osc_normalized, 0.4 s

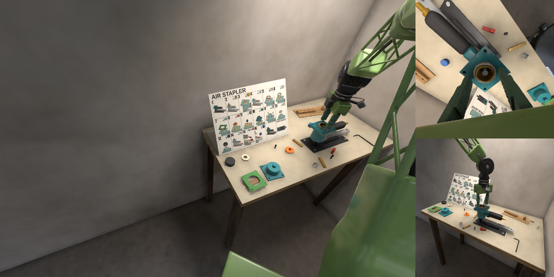R 830 -24 146, 0 0 -100, -97 -25 0, 55. Base. Head 23 45. Camera 15 227 692, 65 28 -71, 40 -92 0

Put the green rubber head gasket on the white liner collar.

[-0.002, 0.000, 0.094, 0.000, 0.000, 0.000, -0.06, 0.000, 0.000, 0.000, 0.000, 0.000]
